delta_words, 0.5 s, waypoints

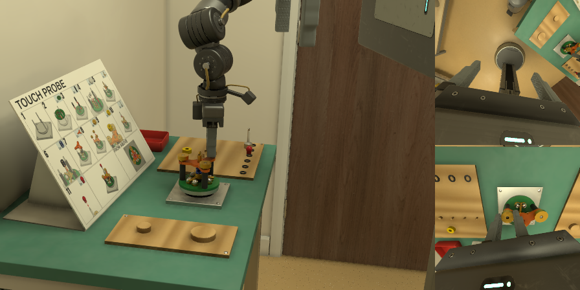R -1 496 1327, 0 100 0, 6 0 -100, 25. L 115 140 875, 0 100 0, -18 0 98, 110. Camera 592, 1 34 94, 100 -3 0

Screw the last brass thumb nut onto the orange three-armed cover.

R down 1 cw 2 open 15 L left 1
